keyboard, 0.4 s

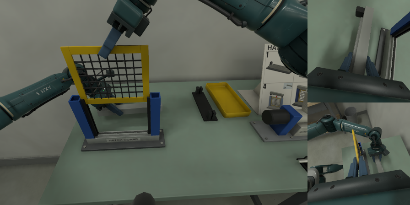R -113 133 344, -61 79 -4, -6 0 100, 5. L -139 416 455, 58 81 8, 12 1 -99, 38. Base. Camera 477, 0 64 77, 100 0 0

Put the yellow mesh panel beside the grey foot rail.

R> f12 x5 L> x10
